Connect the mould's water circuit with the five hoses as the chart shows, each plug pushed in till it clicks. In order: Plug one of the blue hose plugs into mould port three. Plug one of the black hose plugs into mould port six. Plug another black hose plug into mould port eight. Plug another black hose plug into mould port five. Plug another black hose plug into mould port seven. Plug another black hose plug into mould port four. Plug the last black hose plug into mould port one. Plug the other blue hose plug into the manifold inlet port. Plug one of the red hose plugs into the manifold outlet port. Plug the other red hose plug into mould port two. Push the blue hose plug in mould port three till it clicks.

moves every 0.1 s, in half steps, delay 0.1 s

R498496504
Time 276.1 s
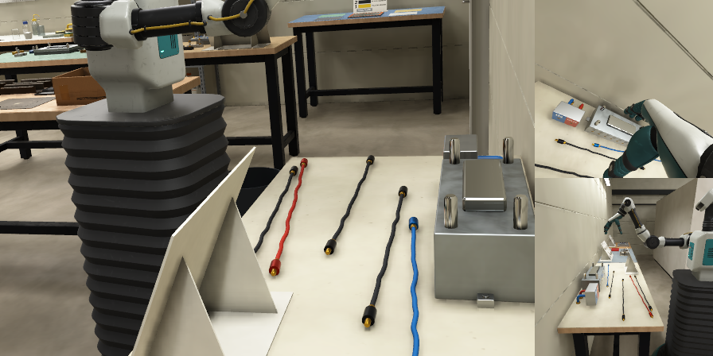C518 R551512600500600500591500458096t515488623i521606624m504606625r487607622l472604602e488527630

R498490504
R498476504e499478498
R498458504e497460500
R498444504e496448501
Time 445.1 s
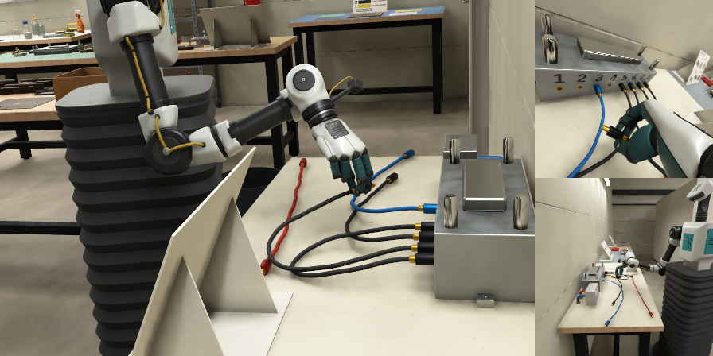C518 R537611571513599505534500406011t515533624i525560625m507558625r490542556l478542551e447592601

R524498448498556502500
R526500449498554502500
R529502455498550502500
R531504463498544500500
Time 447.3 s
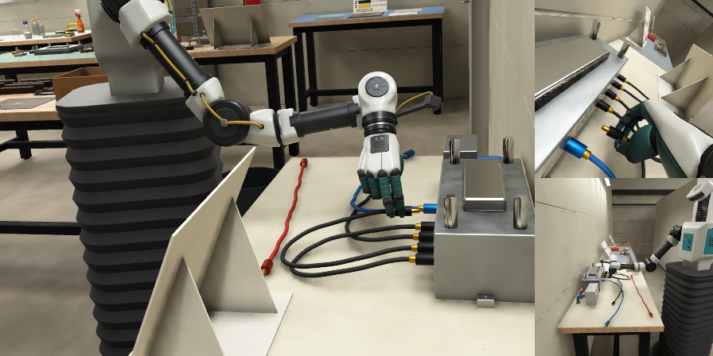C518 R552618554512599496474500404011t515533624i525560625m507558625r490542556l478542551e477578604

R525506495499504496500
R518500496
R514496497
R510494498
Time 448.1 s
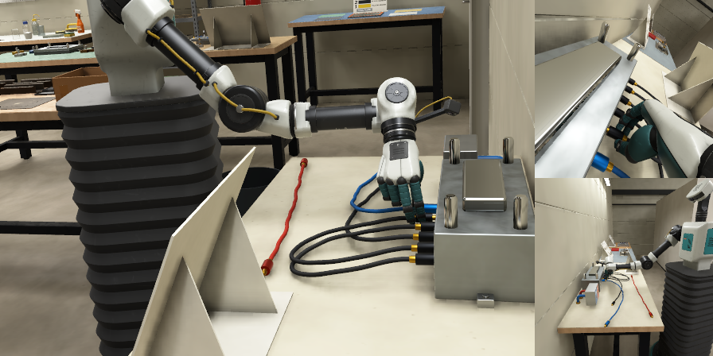C518 R560620552514599496471500404011t515533624i525560625m507558625r490542556l478542551e484573604

hold
R502494502500498500500
hold
hold
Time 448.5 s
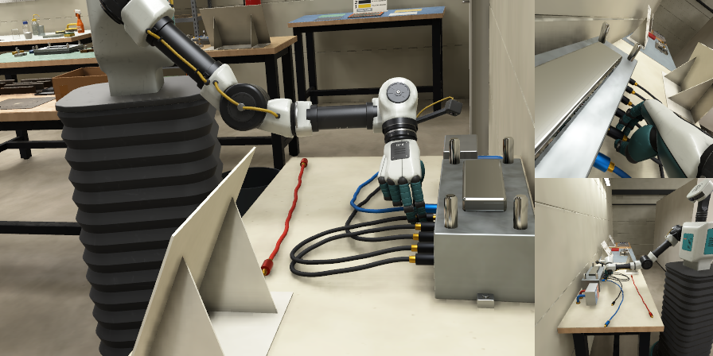C518 R560619552513599496472500404011t515533624i524560626m507558625r490542556l478542551e484572605

R506496501
R510496500
R515494501
R519494504
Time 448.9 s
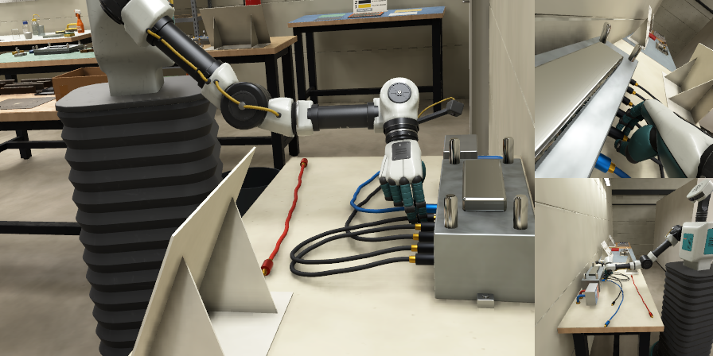C518 R561620552513599496472500404011t514533624i524560625m507558625r490542556l478542551e486571605

R519494504500498500500
R521492504
R523492503
R526492505
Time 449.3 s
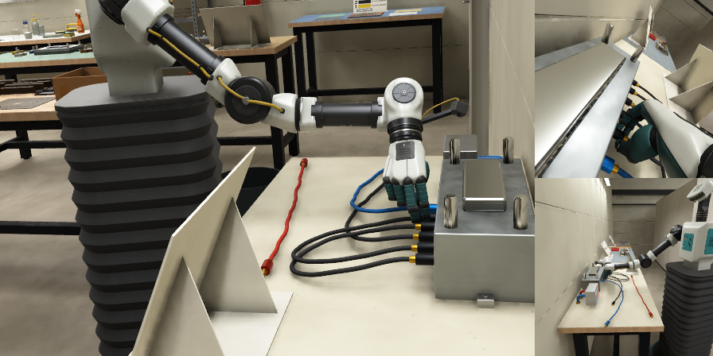C518 R562620552512599496471500404011t513533624i524560626m506558625r490542556l478542551e488569605

R528492504500496498500
R528492504
R521494504
hold
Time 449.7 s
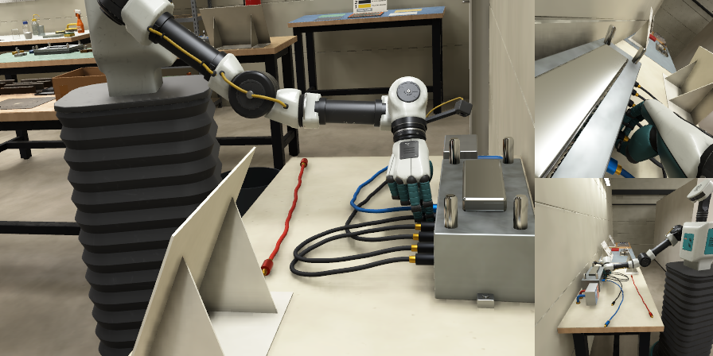C518 R563619552510599496472499404011t513533624i524561626m506558625r490542556l478542551e490566606

R515494503501498494500
R506496501
R502496500499500494500
R498496498
